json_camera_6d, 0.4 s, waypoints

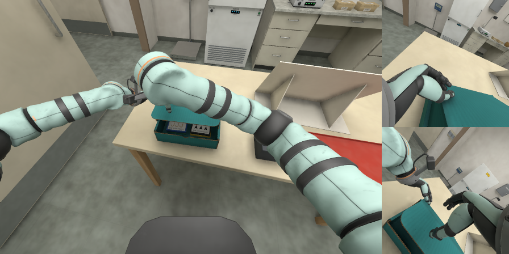R -67 -86 460, 0 47 88, -2 -88 47, 61, tips 12 3 105, 18 76 105, 3 76 105. L -100 -110 598, 90 30 32, 13 53 -84, 9, tips 13 -29 104, 18 -50 105, 3 -51 105. Base. Head 0 45. Camera 1332, 0 -59 -81
{"right": {"position": [-0.067, -0.086, 0.460], "rotation": [-1.000, 0.019, -0.005, -0.019, -0.880, 0.474], "gripper": 0.061, "thumb": [0.012, 0.003, 0.105], "index": [0.018, 0.076, 0.105], "middle": [0.003, 0.076, 0.105]}, "left": {"position": [-0.100, -0.110, 0.598], "rotation": [0.421, -0.794, -0.438, 0.128, 0.530, -0.838], "gripper": 0.009, "thumb": [0.013, -0.029, 0.104], "index": [0.018, -0.050, 0.105], "middle": [0.003, -0.051, 0.105]}, "base": [0.000, 0.000, 0.000], "head": [-0.001, 0.781]}

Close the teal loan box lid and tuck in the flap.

{"right": {"position": [-0.097, -0.088, 0.495], "rotation": [-1.000, 0.014, -0.004, -0.015, -0.882, 0.471], "gripper": 0.061, "thumb": [0.013, 0.002, 0.105], "index": [0.018, 0.075, 0.105], "middle": [0.003, 0.076, 0.105]}, "left": {"position": [-0.102, -0.110, 0.599], "rotation": [0.421, -0.795, -0.436, 0.128, 0.528, -0.839], "gripper": 0.009, "thumb": [0.012, -0.028, 0.104], "index": [0.018, -0.050, 0.106], "middle": [0.003, -0.050, 0.105]}, "base": [0.000, 0.000, 0.000], "head": [-0.001, 0.781]}
